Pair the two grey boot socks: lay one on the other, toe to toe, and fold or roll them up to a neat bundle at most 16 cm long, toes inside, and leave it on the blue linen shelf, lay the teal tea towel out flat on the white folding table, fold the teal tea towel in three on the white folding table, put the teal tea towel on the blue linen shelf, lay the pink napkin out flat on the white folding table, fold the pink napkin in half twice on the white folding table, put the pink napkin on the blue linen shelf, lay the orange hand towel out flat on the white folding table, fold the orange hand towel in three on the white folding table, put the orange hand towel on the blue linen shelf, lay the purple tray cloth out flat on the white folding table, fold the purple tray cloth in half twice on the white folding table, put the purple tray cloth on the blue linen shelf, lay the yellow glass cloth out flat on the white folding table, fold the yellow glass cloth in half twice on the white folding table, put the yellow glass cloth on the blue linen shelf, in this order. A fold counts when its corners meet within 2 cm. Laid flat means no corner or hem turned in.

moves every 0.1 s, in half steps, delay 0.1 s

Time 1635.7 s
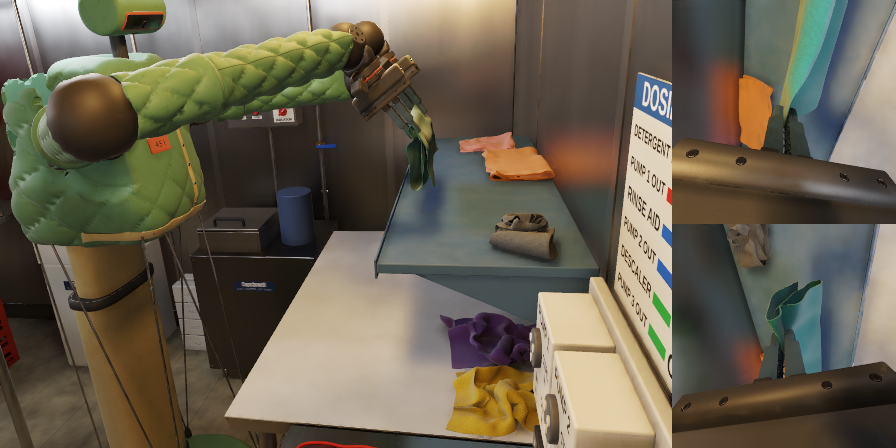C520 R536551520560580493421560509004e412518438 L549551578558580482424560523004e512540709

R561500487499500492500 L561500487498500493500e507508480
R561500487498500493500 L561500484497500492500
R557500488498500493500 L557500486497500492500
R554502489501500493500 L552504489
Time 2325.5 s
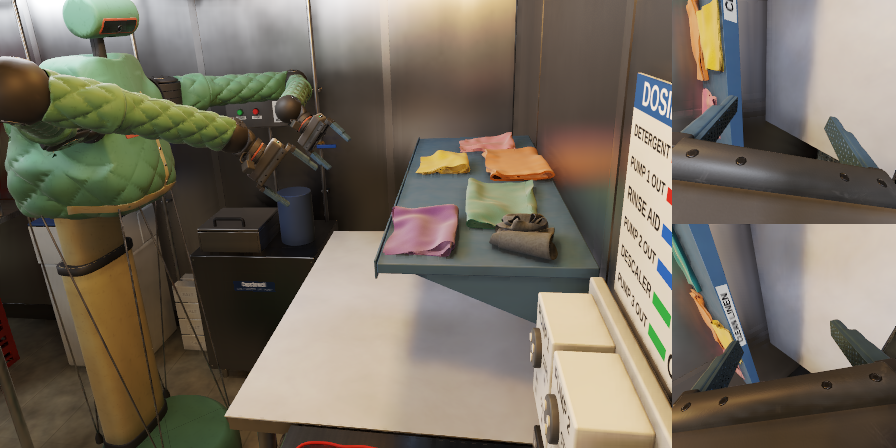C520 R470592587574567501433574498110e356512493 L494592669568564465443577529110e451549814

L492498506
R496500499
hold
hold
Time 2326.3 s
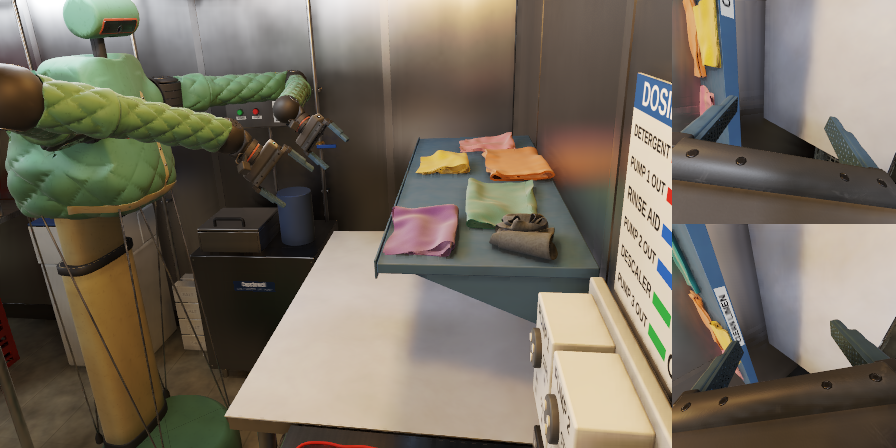C520 R469592586574567501433574498110e353514492 L493592670568565466442576529110e451549815

L499496502
hold
hold
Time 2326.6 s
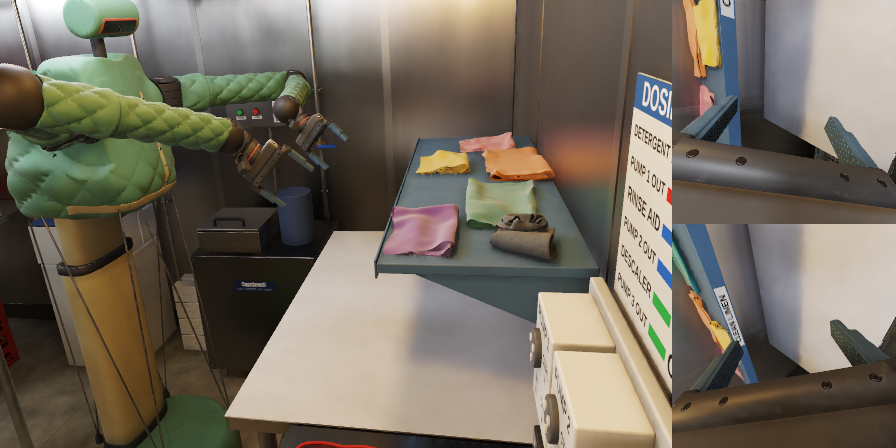C520 R469592586574567501433574498110e353514492 L494592671568565466442576529110e451549815

hold
hold
hold
hold
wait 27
done
